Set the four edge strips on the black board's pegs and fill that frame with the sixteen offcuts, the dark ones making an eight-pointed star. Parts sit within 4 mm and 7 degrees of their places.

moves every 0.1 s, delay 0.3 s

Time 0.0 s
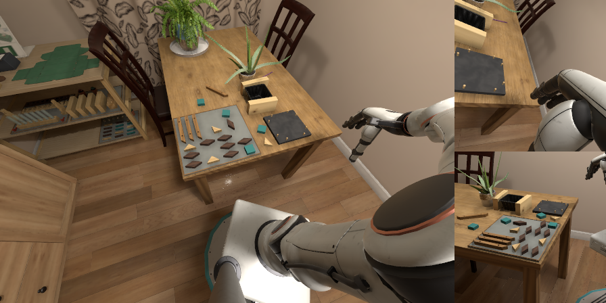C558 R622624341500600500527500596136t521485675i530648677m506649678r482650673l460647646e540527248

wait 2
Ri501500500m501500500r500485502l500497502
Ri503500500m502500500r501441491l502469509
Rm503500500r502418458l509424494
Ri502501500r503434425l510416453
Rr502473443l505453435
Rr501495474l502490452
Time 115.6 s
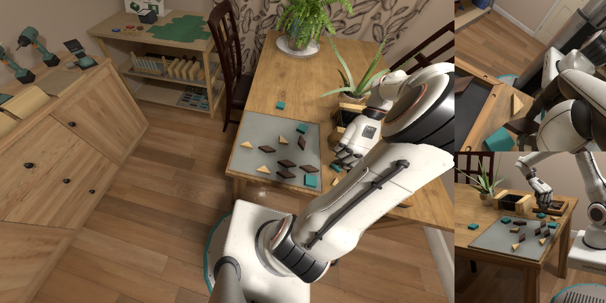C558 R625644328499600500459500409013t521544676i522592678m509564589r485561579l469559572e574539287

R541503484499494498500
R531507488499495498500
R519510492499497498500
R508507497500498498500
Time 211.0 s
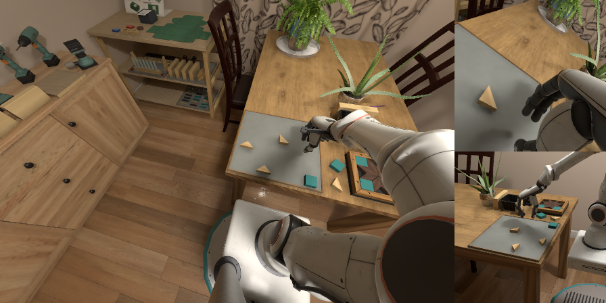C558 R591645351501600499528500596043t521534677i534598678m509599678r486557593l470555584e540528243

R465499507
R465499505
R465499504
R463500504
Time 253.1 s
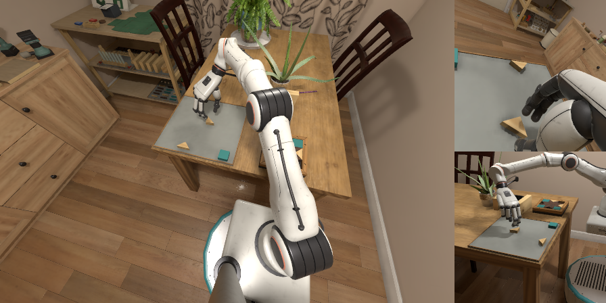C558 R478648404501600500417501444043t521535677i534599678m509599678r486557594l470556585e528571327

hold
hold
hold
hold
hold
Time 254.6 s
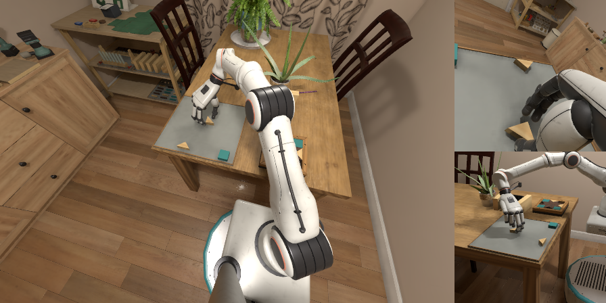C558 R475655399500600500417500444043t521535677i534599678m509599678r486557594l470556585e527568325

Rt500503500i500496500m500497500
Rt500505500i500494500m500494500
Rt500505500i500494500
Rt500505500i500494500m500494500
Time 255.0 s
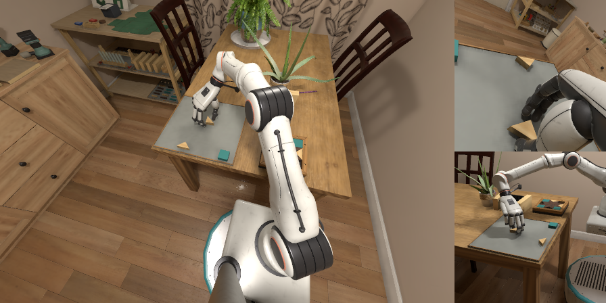C558 R475658399500600500417500444043t521535677i534599678m509599678r486557594l470556585e527569325

Rt500504500i500494500m500494500
Rt500504500i500494500m500494500
Rt500504500i500493500m500494500
Rt499500500i500493500m500494500
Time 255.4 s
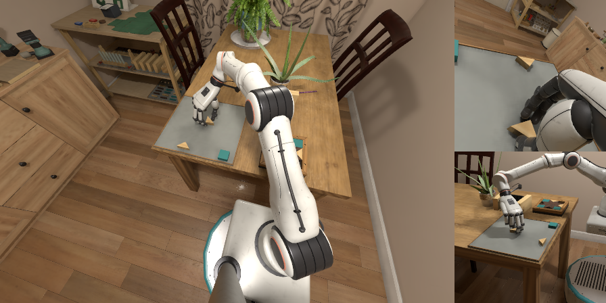C558 R476658399500600500417500444032t522540677i534592678m509593678r486557594l470556585e527569325

Rt500504499i499497499m500498499
Rt501512496i499496497m500496497r500500497l500500497
Rt502520494i499494497m500494496r500500496l501500496
Rt502520494i499492497m500492496r500500496l501501496
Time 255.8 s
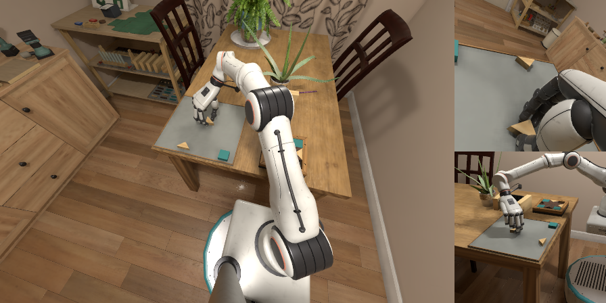C558 R475658399500600500417500444021t522542677i534584679m509586679r486557594l470556585e527569325

R500498499t501518495i498491497r500500496l501501496
R500493499m499491496r500500496
R500487499r500501496l501501497
R500477499r500501496l500501497
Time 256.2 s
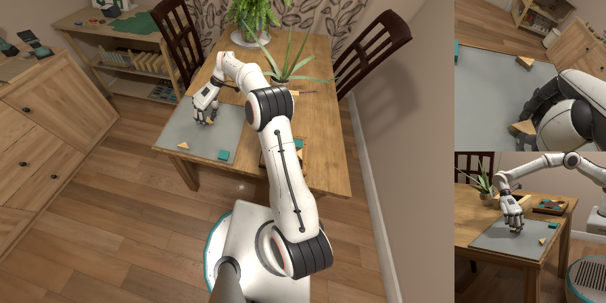C558 R476658399500600500417500444019t522545676i534584678m509586678r486557590l470556581e527569325

R500471498
R500479499r500501496l500501497
hold
Rr499501497l500501497
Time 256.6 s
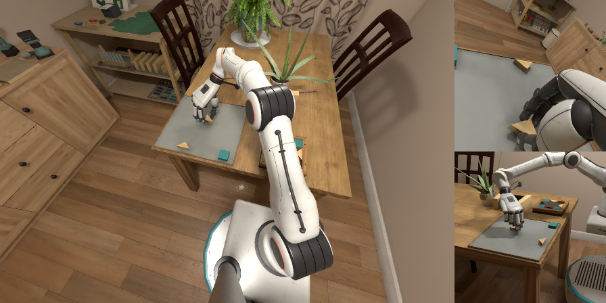C558 R475653399500600500417500444018t522545676i534584678m508586678r486558585l470558576e527567324

hold
Rr499502499
hold
R501497499500503500500
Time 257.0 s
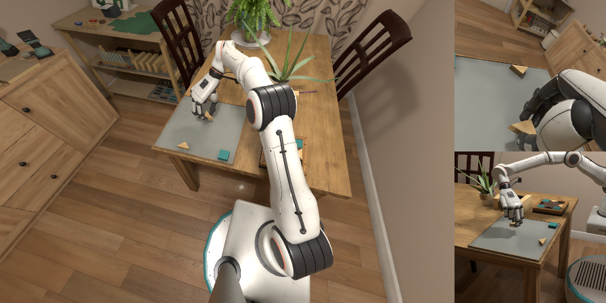C558 R475648399500600500417500444018t522545676i534584678m508586677r486558581l469559574e527566323

R502494499500507500500
R505490499500511500500
R508489498500515501500
R511488497500517501500
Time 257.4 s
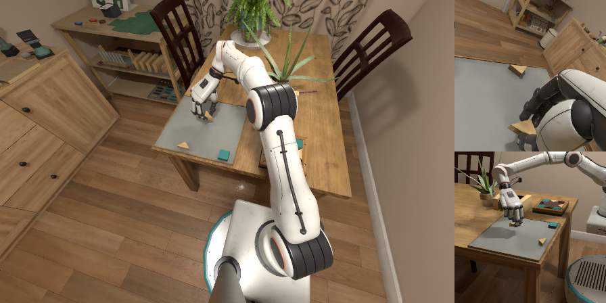C558 R475647399500600500416500446018t522546676i534584678m508586677r485560580l469559572e527566323

R513489497501518500500
R515491497501519500500
R515492496501519500500
R516493496501519500500
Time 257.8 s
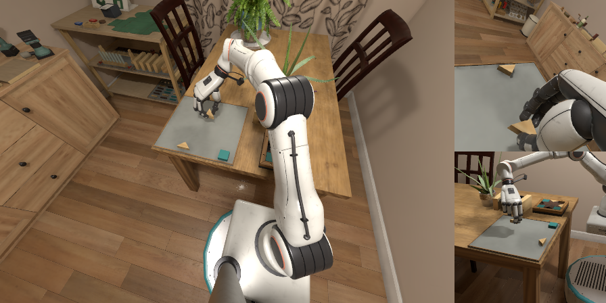C558 R479643399500600499406500467018t522546676i534584678m508586677r485560580l469559572e531558318

R516493496501518500500
R517494495501518500500
R516495495500519500500
R516496495500519500500
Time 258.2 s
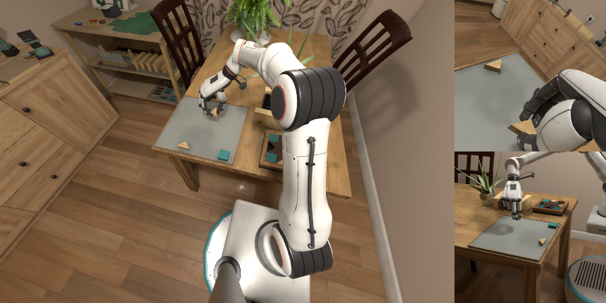C558 R485641398500600500400500496018t522546676i534584678m508586677r485560580l469559572e536548308

R516496496501518500500
R516497496501518500500
R516497495501518500500
R516498494501518500500
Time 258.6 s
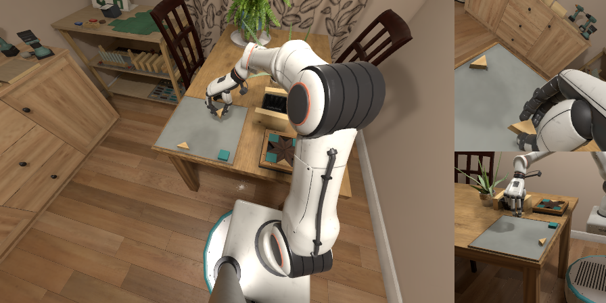C558 R492639396500600499403500524018t522546676i534584678m508586677r485560580l469559572e539540299

R516498493501518499500
R516499493500519499500
R516498494500519499500
R516499494501518499500
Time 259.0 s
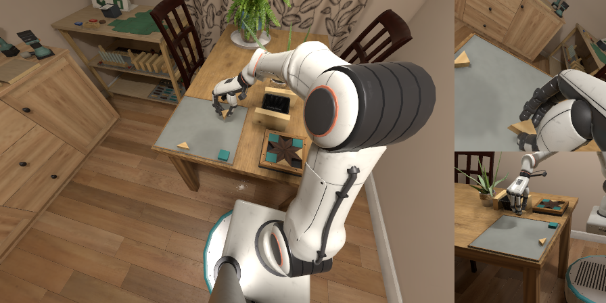C558 R498638395499600500412499547018t522546676i534584678m508586677r485560580l469559572e542535289

R515499493501518499500
R515499493500518499500
R515499493500518499500
R516500493501518499500
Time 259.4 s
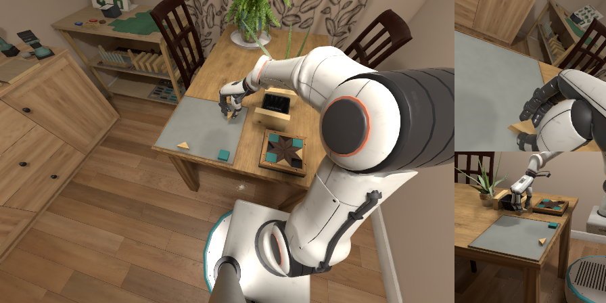C558 R506639392500600500432500573018t522546676i534584678m508586677r485560580l469559572e543531280

R515499493501518499500
R514499493500517499500
R512499493500516499500
R511499493500515498500
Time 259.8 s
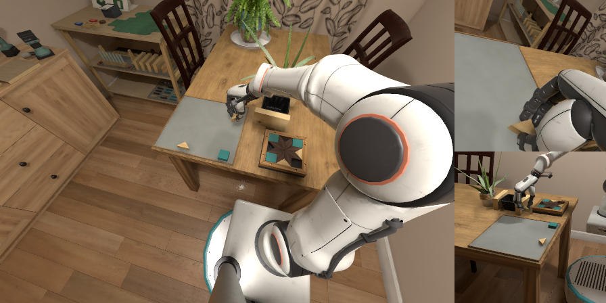C558 R512639389499600500455499589018t522546676i534584678m508586677r485560580l469559572e544529271

R511499493500514498500
R511499494500514499500
R511499493500514499500
R511499493499514499500
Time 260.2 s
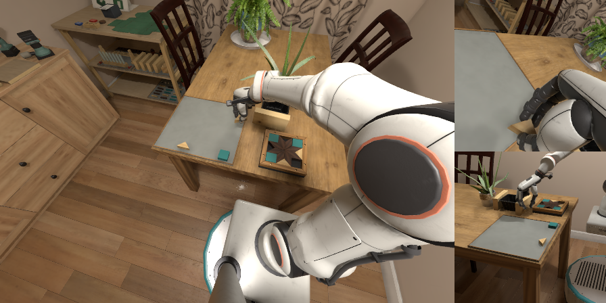C558 R517639387499600500478500598018t522546676i534584678m508586677r485560580l469559572e544528265

R512499492499515499500
R513499492500516498500
R513498491500517498500
R513498491500518499500
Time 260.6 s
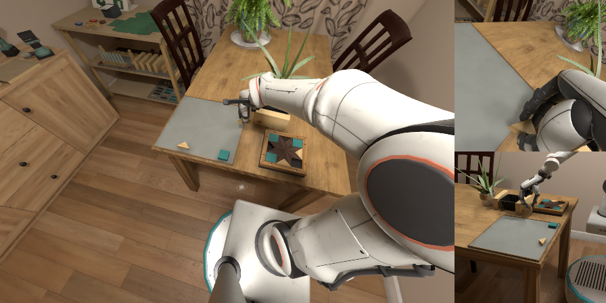C558 R522639384499600500500500600018t522546676i534584678m508586677r485560580l469559572e545527261

R514498491499519499500
R514499490499519499500
R514500489499519499500
R514501489498519499500
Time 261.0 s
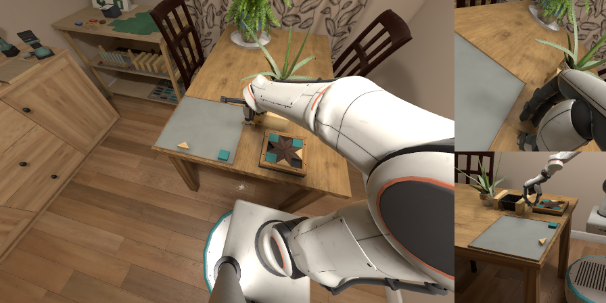C558 R527638381499600501523500597018t522546676i534584678m508586677r485560580l469559572e545527257

R514500490497519499500
R513499491497519500500
R513499490498519500500
R513499489498518500500
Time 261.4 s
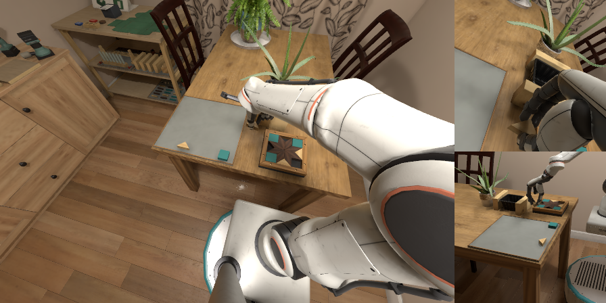C558 R533639376498600499553501585018t522546676i534584678m508586677r485560580l469559572e545527256

R513499489497518501500
R514499489497519501500
R514500488497519501500
R513501488497518501500
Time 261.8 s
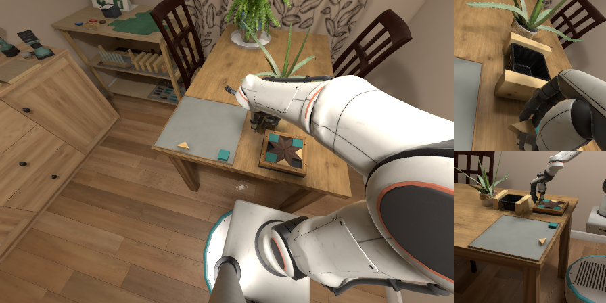C558 R538638371496600498574504567018t522546676i534584678m508586677r485560580l469559572e545527257

R513501489498518502500
R512501489498519502500
R511502488498519502500
R511503488498519501500
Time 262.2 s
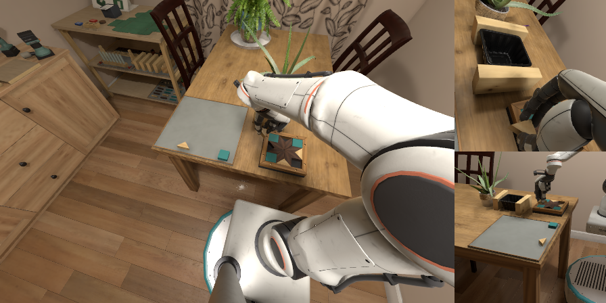C558 R543639366492600497590509543018t522546676i534584678m508586677r485560580l469559572e545527259

R511504488499519501500
R510505488499518501500
R510506488499518502500
R509508489499518501500
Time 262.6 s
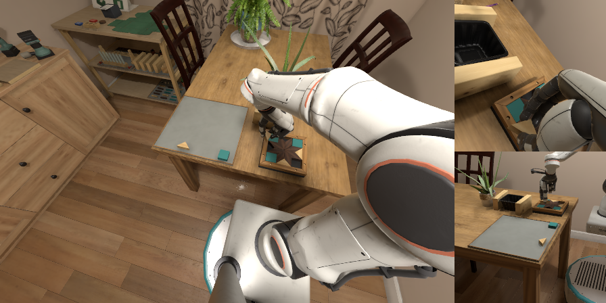C558 R548640361488599499598512516018t522546676i534584678m508586677r485560580l469559572e544527261

R508510490499518501500
R506510492499515500500t501517495i498490497m501492497r500501499
R504510495500511500500
R502508497500507500500
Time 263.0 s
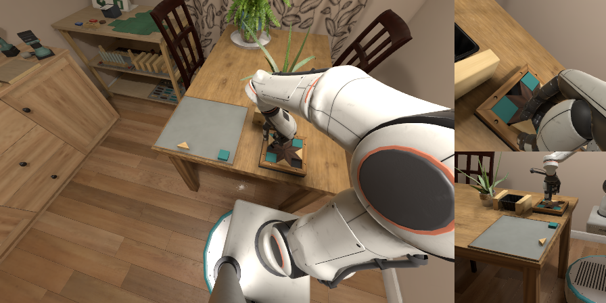C558 R551643356486599502598515488018t522546676i534584678m508586677r485560580l469559572e544527263

hold
hold
hold
R500503500500500500500
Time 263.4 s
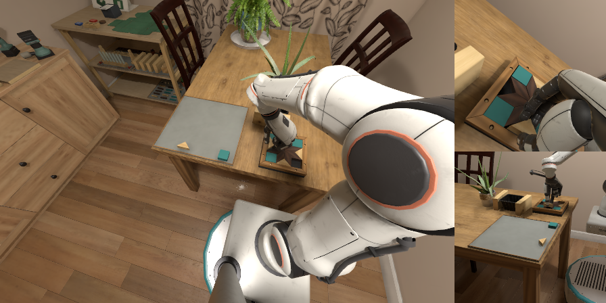C558 R553647355486599504595515473018t522545676i534584678m509586678r486561579l469559572e544528267

R499506500500501499500
R500507500
R501505500501501500500
R502503499
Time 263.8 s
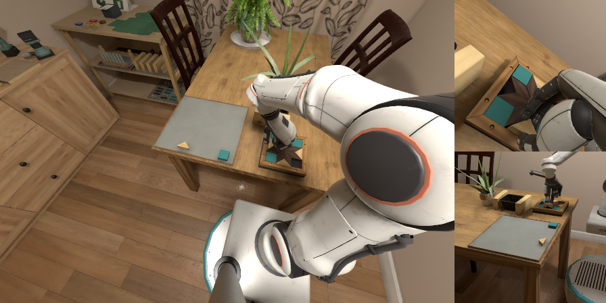C558 R553648355486599504595515473018t522545676i534584678m509586678r486561579l469559572e544528268

R503501498500500500500
R503500498
R503500499499500498500
R500500500499500495500
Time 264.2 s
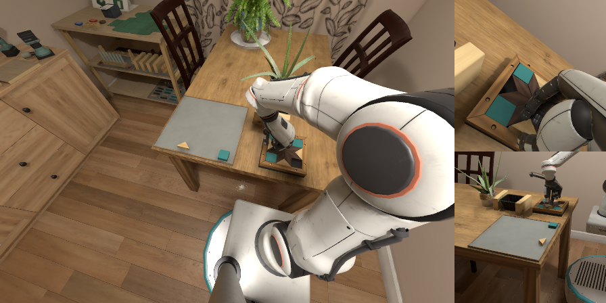C558 R553650355487599505595514472018t522545676i534584678m509586678r486561579l469559572e543528269

R497501500498500492500
R496501500498500491500
R497501501498500493500
R498501500499500496500
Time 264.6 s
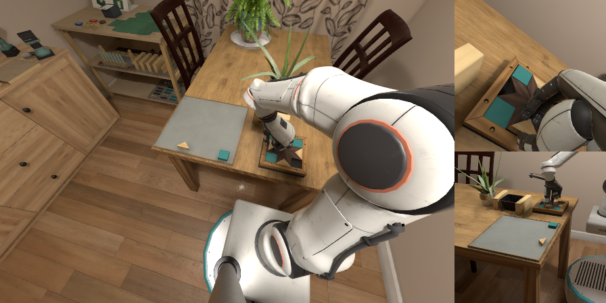C558 R554651355492600503596509472018t522545676i534584678m509586678r486561579l469559572e543529270

hold
hold
R501500499500500500500
hold
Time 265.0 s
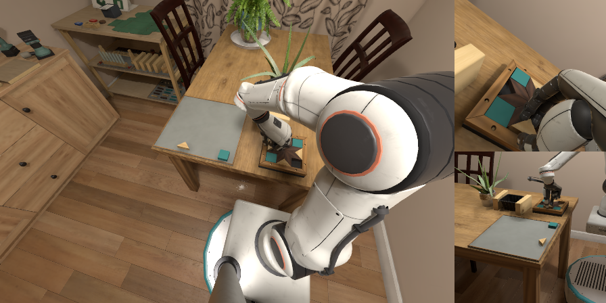C558 R553651355501600501596500472018t522545676i534584678m509586678r486561579l469559572e541530275

Rt501509498i499495499m500496499
Rt500501500i500500501m500499500
Rt500499500i500501500m500501500
Rt500499500i500502500m500502500
Rt500499499i500503499m500502499
Rt500498500i500503500m500503500
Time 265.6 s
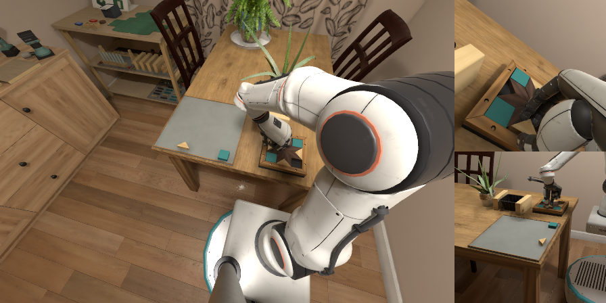C558 R553651355501600501596500472019t522545676i534584678m509586678r486561579l469559572e540530275

Rt500493500i500510500m500507500r500498505l501498505
Rt500492501i499511500l500498504
Rt500492501i499509500m500505500r500496506l501498508
Rt500494501i499501500m500501500r500499507l500499505
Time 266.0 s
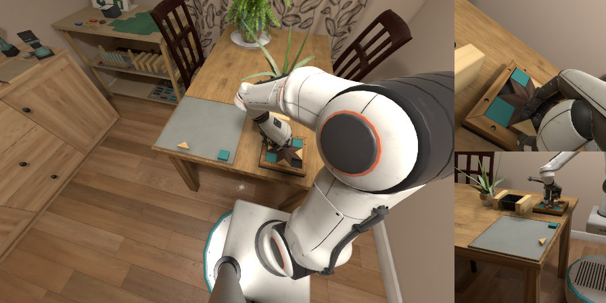C558 R553651355501600501596500472024t521543676i534587678m509589678r486561579l469559572e540530275

R500500500i500498500r500499506l501500503
Ri500497500m500499500r500501505l501500502
Rr500500503l501500502
Rt501500500r500500503l500500502
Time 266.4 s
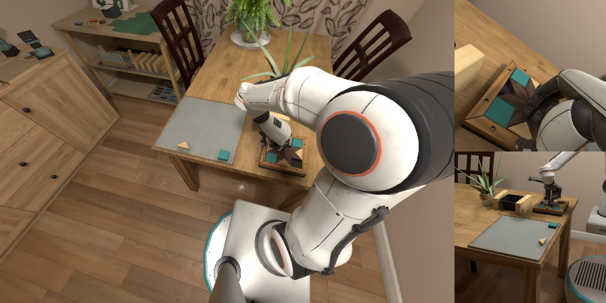C558 R553651355501600501596500472039t521536677i533597678m509596678r486557588l469556580e540530275

Rt500504500l500500502
Rt500505500l500499502
hold
Rt500505499
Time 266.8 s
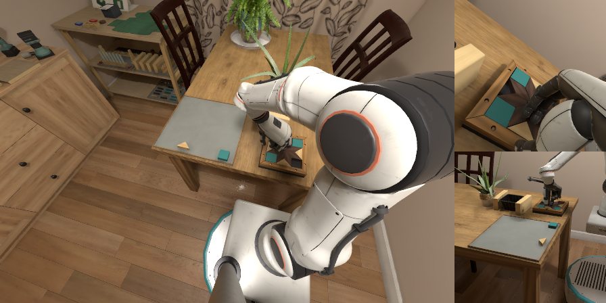C558 R553651355501600501596499472039t522534677i533595678m509595678r486557594l469556583e540530275

R501501499l501500500
Rt500505499
Rt500505499
Rt500506499
R501499499
R501489499m499500500
R498480500500499500500t500501500
R484483501500493500500t500498500
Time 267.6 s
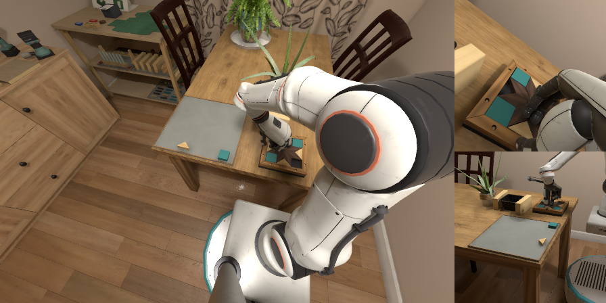C558 R553651355501600501596500472035t521539676i533594678m509595678r486557594l470556584e540530275

R469493500499486500500t500495500i500503500m500502500
R461498499499483500500t500493500i500504500m501504500
R458499499500482500500
R457499499500481501500
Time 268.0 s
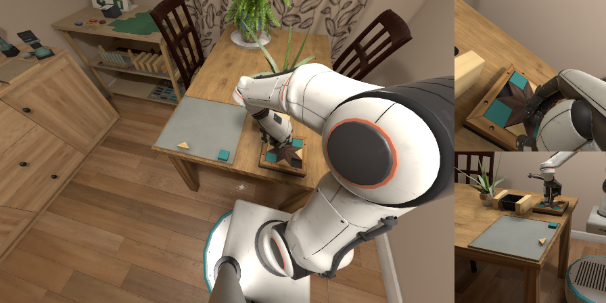C558 R550645355500600501597500476033t521541676i533594678m508595678r486557594l470556584e541529272

R457499498499481501500
R459499499499482501500
R457500500500481502500
R457500499500481502500
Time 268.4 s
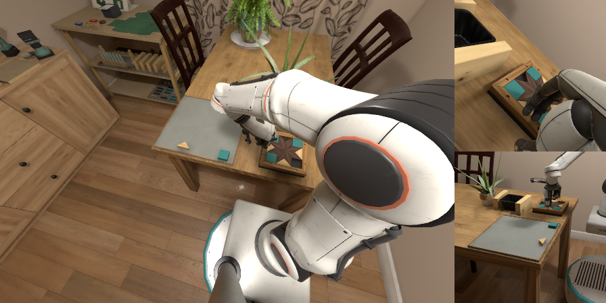C558 R532645355501600500600499503043t521534676i533598678m509599678r486557594l470556584e538529269

R459499499500481501500
R460499500500481501500
R460500500500481502500
R460500500500482502500
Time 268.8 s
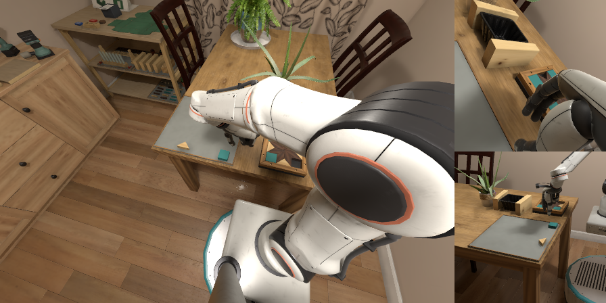C558 R516645355501600500596499527043t521534676i533598678m509599678r486557594l470556584e535529268

R458498500500482502500
R458498499500481501500
R459499499500481501500
R459500500500481502500
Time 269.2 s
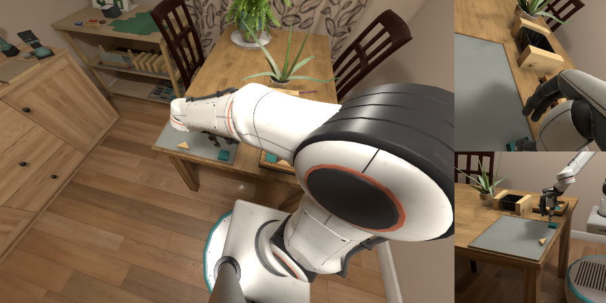C558 R498645355502600500585499553043t521534676i533598678m509599678r486557594l470556584e532529268

R460500502500481502500
R459499501500481501500
R459499499500482501500
R460501499500482502500
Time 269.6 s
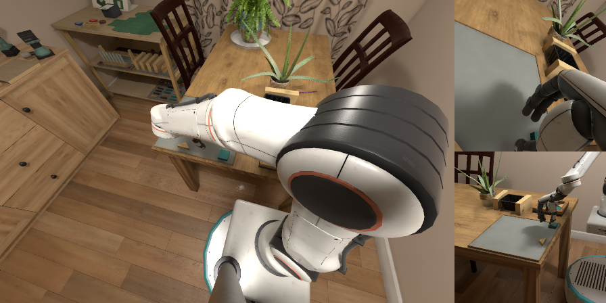C558 R479645355502600500567499574043t521534676i533598678m509599678r486557594l470556584e528530268

R463504499500483502500
R472506500500487502500
R482508500500491502500
R492505500500495502500
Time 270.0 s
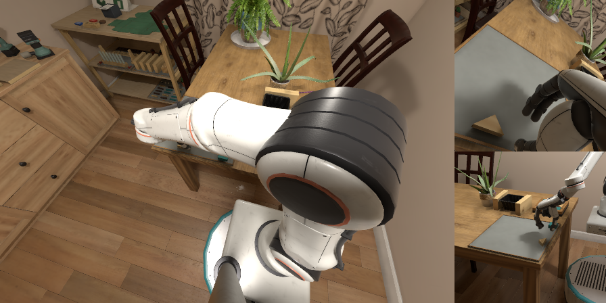C558 R461645355502600500544499590043t521534676i533598678m509599678r486557594l470556584e523532270

R498501500500498501500
hold
hold
hold
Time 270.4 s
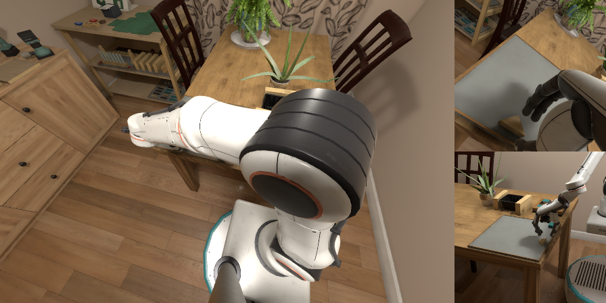C558 R450648355501600500527500596043t521534676i533598678m509599678r486557594l470556584e520533271

hold
hold
R501499501
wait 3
R499503505
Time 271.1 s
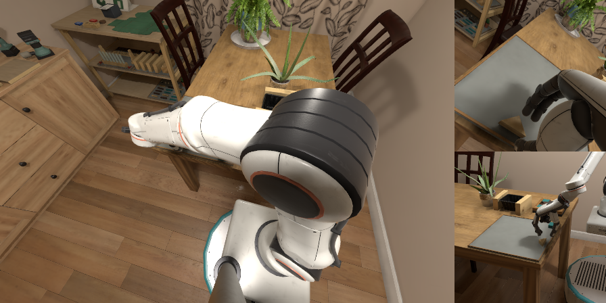C558 R450648355501600500526500596043t521534676i533598678m509599678r486557594l470556584e520533271

R497507509
R496512510
R497514509501500501500
R499514505
